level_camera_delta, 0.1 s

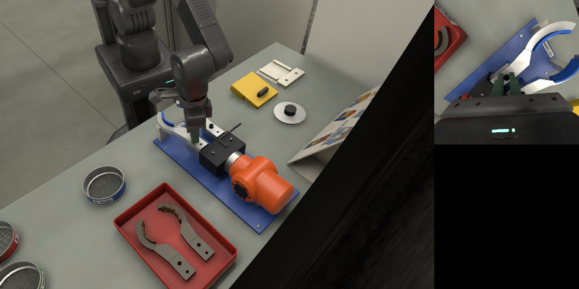R -50 627 566, 0 100 0, -19 0 98, 12. Base. Camera 723, 1 76 65, 100 -2 0

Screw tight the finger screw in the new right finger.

R499500501500553500496 B500500500
